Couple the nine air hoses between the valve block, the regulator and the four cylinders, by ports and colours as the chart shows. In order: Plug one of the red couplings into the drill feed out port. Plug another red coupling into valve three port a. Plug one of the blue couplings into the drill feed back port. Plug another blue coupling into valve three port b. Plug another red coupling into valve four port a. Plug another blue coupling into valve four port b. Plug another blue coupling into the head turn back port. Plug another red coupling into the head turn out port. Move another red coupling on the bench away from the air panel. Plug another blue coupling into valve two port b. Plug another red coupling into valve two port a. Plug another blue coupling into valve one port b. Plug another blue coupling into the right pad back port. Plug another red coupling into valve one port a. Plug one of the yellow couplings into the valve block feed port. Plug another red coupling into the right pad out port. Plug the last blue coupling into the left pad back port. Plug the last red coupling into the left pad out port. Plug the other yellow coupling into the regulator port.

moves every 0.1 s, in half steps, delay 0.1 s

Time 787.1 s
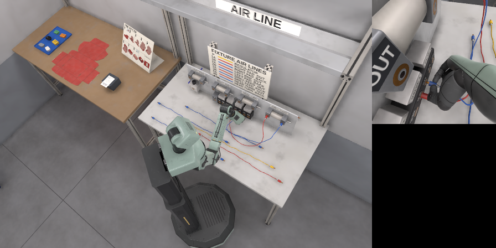C559 R523968533497579562568547443000t523541628i525567631m508554575r487552567e469938438

Rt502510495i502490495
R500500500t502512494i502488493
Rt502513494
hold
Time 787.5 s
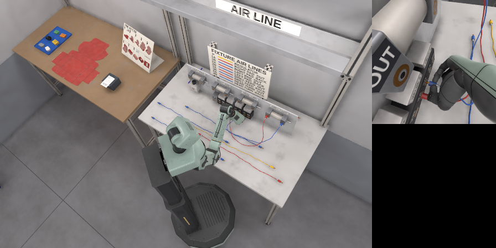C559 R523968533497579562568547443000t523541628i526567631m508554576r487552568e469938438

Ri501487493
hold
hold
Rt502512494i501489493
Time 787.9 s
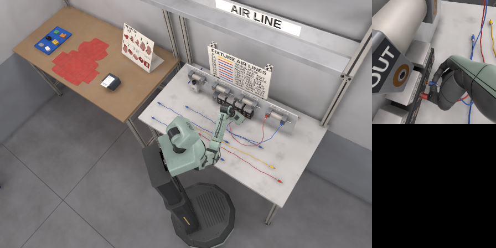C559 R523968533497579562568547443000t523542629i526567631m508554576r487552568e469938438

Rt502511495i501490494
R502500502
hold
Rt502513493i502487493
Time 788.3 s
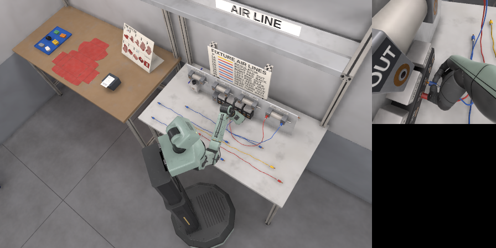C559 R523968533497579562568547443000t523542629i525567631m508554576r487552568e469938438

R502500502t503516491i503485491
R505500503t503518490i504483490
Rt503521489i504481488
R505500503t504523487i505479486
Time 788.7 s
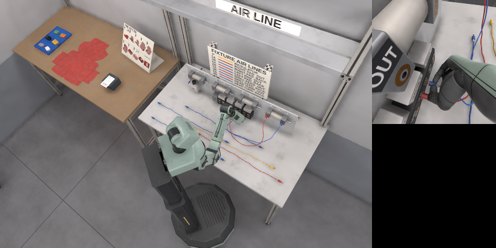C559 R524968533497579562568547443000t523542629i525567631m508554576r487552568e469938438

R505500503t504524486i505478485
R505500505
R507500505
R507500507
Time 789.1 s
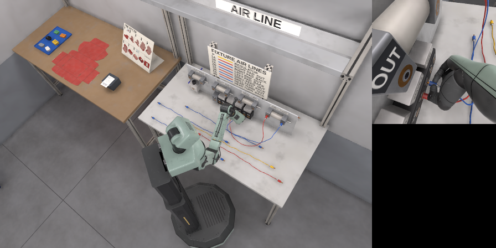C559 R524968534497579562568547444000t523542629i525567631m508554576r487552568e469938439

R508500509
R508500509
R510500510
R510502510
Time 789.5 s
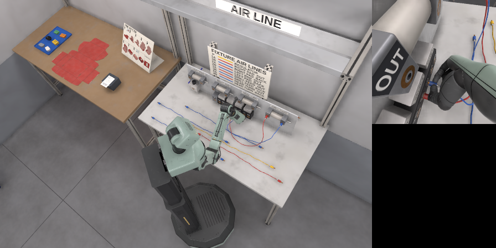C559 R524968534497579562568547443000t522542628i524567631m508554576r487552568e470938439

R510502512
R510502510
R510502510
R510502512
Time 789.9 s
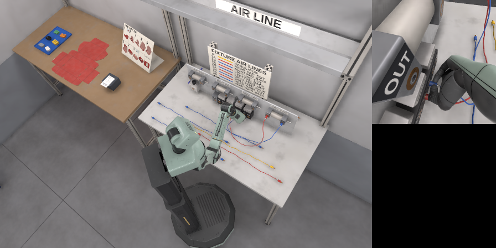C559 R525968535497579562568547443000t522542628i524567631m508554576r487552568e470937440

R513502514
R513502514t504523486
R513502516
R513502518
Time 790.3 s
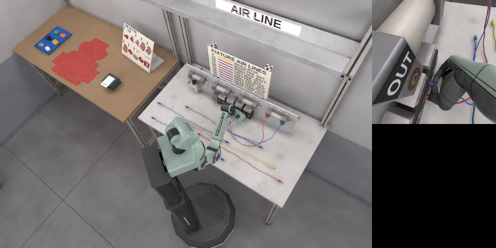C559 R525968535497579562568547443000t520542628i524567631m508554576r487552568e470937441

R514502520
R516502520
hold
hold
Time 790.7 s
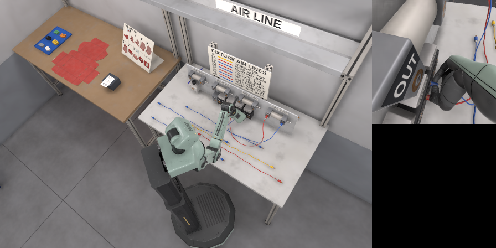C559 R526968536497579562568547443000t518542627i524568631m508554576r487552568e471936441

R508502511
R503502504
R500502498
R497502494
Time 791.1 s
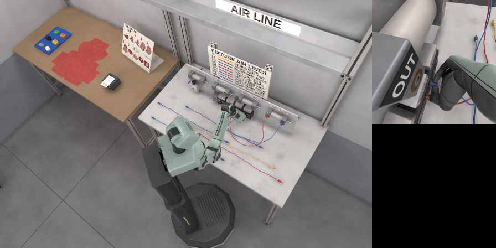C559 R526968536497578562568547443000t519542628i524567631m508554576r487552568e470937440

R497502494
Rt506521488i505479485m500500499r500500499
hold
Rt505523487i505478484
hold
R499502496500500500500
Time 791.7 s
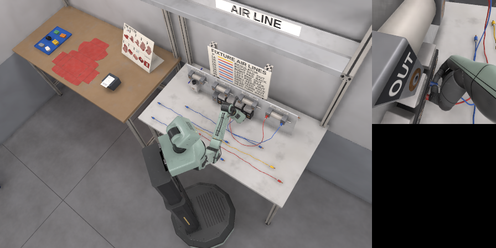C559 R525968535497579562568547444000t520542628i525567631m508554575r487552567e470937440

Rt504518491i504482489
Rt501506497i501494497
Rt500499500i500501500
R500502498
Rt500499500i500501500
Rt500499500i500501500
Rt500497500i500503500
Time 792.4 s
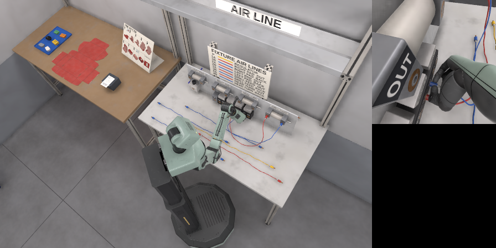C559 R525968535497579562568547444003t520540628i524569632m508554575r487552567e470937440

Rt501493501i499509499m500499504r500499504
Rt502491501i499510499m500499507r500498506
Rt502494500i499506499m500499507r500499506
Rt501499500m500500507r500499507
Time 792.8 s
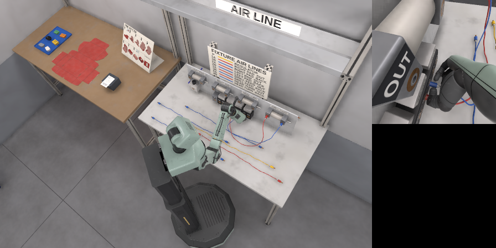C559 R525968535497579562568547444015t522531629i523579631m508553581r487550572e470937440

R500498498t501503500m499500507r500499506
R501490492t500503500m499499506r500499505
R501480484500498500500r500499503
R498470474500492498500
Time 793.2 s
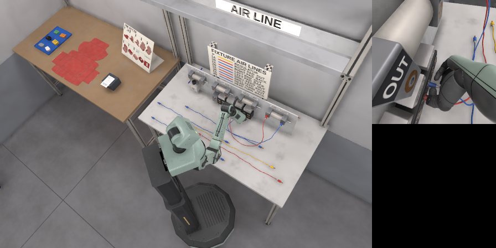C559 R525966533497579562568547444012t522534629i523578630m508552589r487549579e470938439

R492464467501484494500
R488464464501476492500
R483470462500472490500
R476474466502470489500
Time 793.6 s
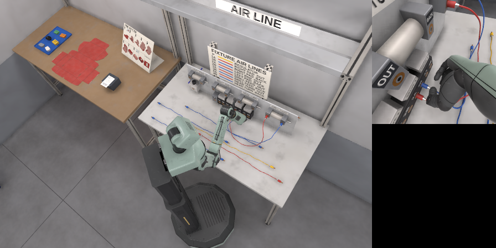C559 R522958525491579561579542456012t522535629i523579630m507552589r487548580e468941432

R468478469502468489500
R461480474500468490500
R454480482500470490500
R449482484500470490500
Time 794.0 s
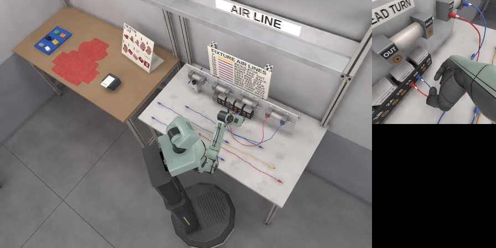C559 R514954519484579558591535477012t522535629i523579630m507552589r487548580e463944423

R445484485501470492500
R441486488503468491500
R441488490503468491500
R439490488500470490500
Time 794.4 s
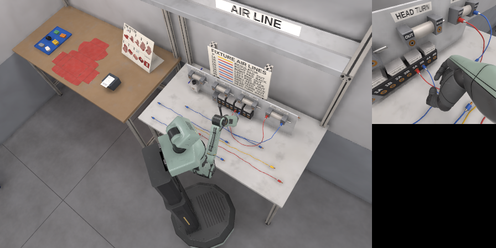C559 R500950516476581554596528500012t522535629i523579630m507552589r487548580e458946416

R441492488500470490500
R443494489503468491500
R445496487503468491500
R447500485501470492500
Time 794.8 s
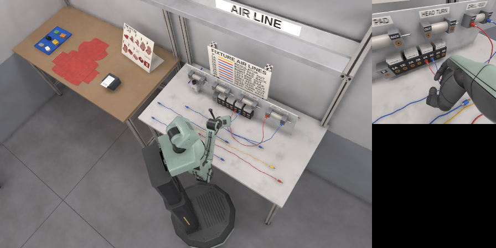C559 R487949513471582549595520523012t522535629i523579630m507552589r487548580e455948408

R447506485501470492500
R445508485503468491500
R443510486502468489500
R443514486500470490500
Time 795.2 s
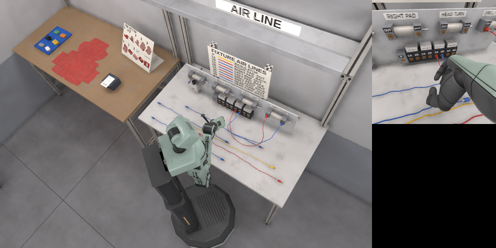C559 R475951510467585542588512545012t522535629i523579630m507552589r487548580e452948399

R444520483501470492500
R447522485503470491500
R447524487503470491500
R449526488501468492500
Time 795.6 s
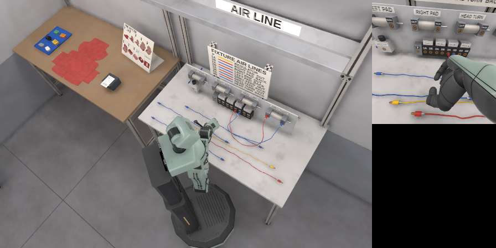C559 R462956506465587534576505564012t522535629i523579630m507552589r487548580e450948390

R455530487501470492500
R458538489501474492500
R461546488501478494500
R470552489502486498500
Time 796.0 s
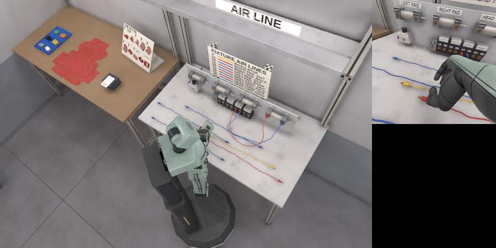C559 R452964503465590527562501579012t522535629i523579630m507552589r487548580e450947383

R478556492
R485548494
R491534497
R498518498
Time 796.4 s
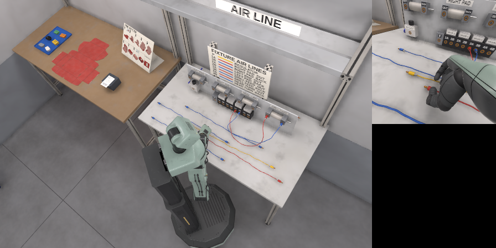C559 R449975502464590526560500580012t522535629i523579630m507552589r487548580e450946377

hold
hold
R500502500
R500506500
R500510500
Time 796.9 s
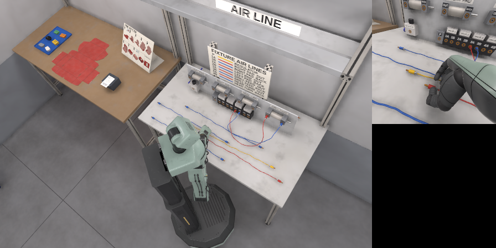C559 R449976502464589527560500580012t522535629i523579630m507552589r487548580e450946377

R500512498
R502512498
R502510500500502500500
R500510500
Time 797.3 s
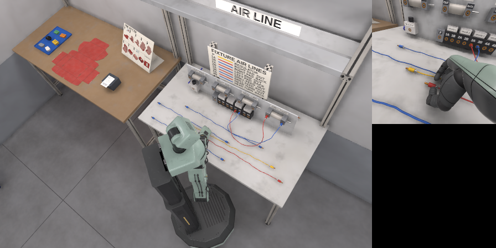C559 R449978502464589527560500580012t522535629i523579630m507552589r487548580e450946376

R500508498
hold
hold
hold
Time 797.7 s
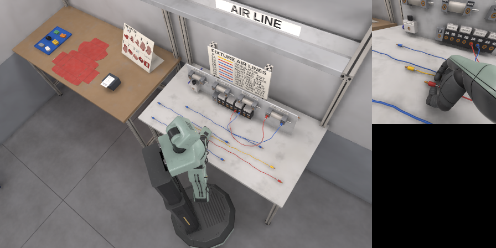C559 R449979502464589527561500579012t522535629i523579630m507552589r487548580e450946376

R500502500
R500504500
R500504500
R500504500
R500504500
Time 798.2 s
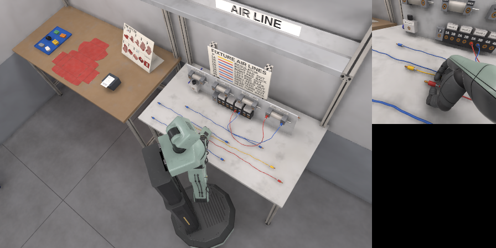C559 R449980502464589527561500579012t522535629i523579630m507552589r487548580e450946375

R500504500
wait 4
Rt500500501
hold
hold
Rt499502500i500497500
Rt500504500i501495500
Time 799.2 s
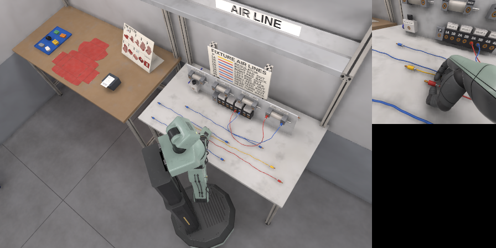C559 R449980502464589527561501579011t523535629i523578630m507552589r487548580e450946375

hold
Ri501495500
R500502500i500495500
Rt499501500i500495500
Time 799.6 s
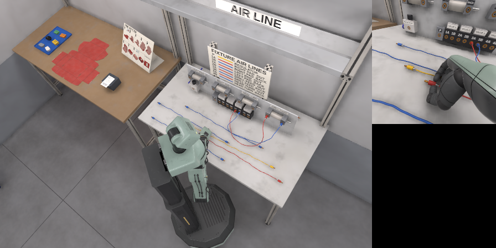C559 R449981502464589527561501579005t523539628i524573631m507552589r487548580e450946375

Rt499502500i500495500
Rt499503500i500495500
Rt499500500i500499500
Rt500503499i501497498m500501499r500500498
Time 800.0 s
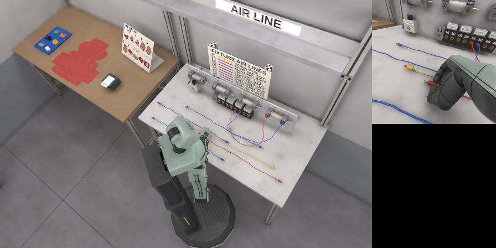C559 R449980502464589527561500579001t522540629i524569631m507552589r487548580e450946375

Rt500504499i501495498m501500496r500500496
Rt500504499
Rm500500496r500500496
Rt500504499m500500496r500500497
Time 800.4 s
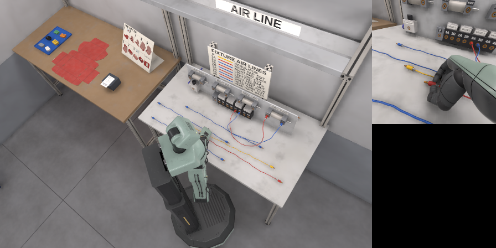C559 R449980502464589527561500579001t522540628i525568631m508552585r487548576e450946375

R500504500m500500496r500500497
Rm500500496r500501497
hold
Rm500501497r500501498
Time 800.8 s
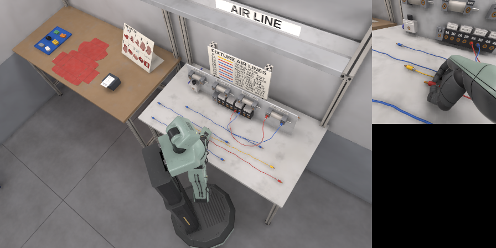C559 R449980502464589527561500579001t522540628i525568631m508552580r487549572e450946375

hold
R500500500t500507497i501493496m500501499r500501499
R500496500t501511495i502489494
R500492500i502490495m500500499r500501498
R500488500t501507498i501494497m500501498r500501498
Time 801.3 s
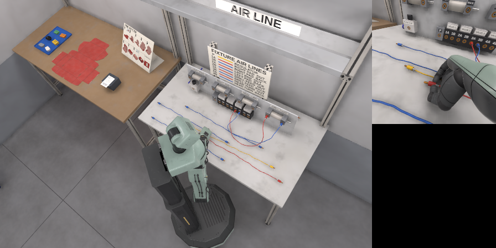C559 R449980502464589527561501579000t522541628i525567631m508553578r487550570e450946376

R500486500t501506498
R500484500i501495497r500501499
R500482500
R500482500
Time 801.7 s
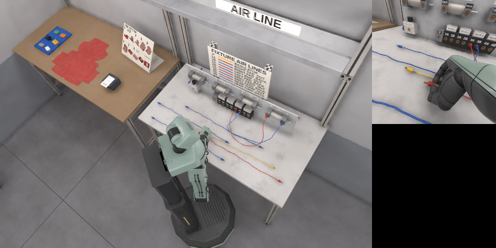C559 R449977501464589527561500579001t522541629i525567631m508554576r487551568e450946376

R500488500
hold
hold
hold
